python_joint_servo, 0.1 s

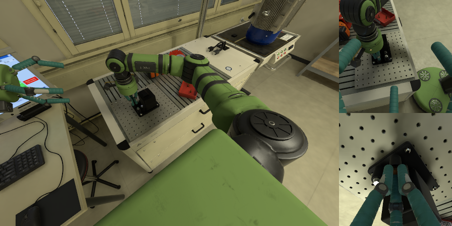R joints 78 29 -78 85 -101 95 -30, 525 -122 58, 0 0 -100, 100 -8 0, 9. L joints 63 31 -30 93 -65 90 -15, 466 43 305, -17 -89 -43, -92 -2 39, 102. Torso joints 754. Camera 107 -43 520, 45 -34 -83, -60 -80 0
right.servo_j([1.356, 0.499, -1.359, 1.490, -1.770, 1.662, -0.531])
right.gripper.move(0.009)
left.servo_j([1.106, 0.541, -0.517, 1.617, -1.138, 1.563, -0.262])
left.gripper.move(0.102)
torso.move(0.754)

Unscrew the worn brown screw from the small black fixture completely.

right.servo_j([1.351, 0.499, -1.353, 1.493, -1.773, 1.666, -0.417])
right.gripper.move(0.024)
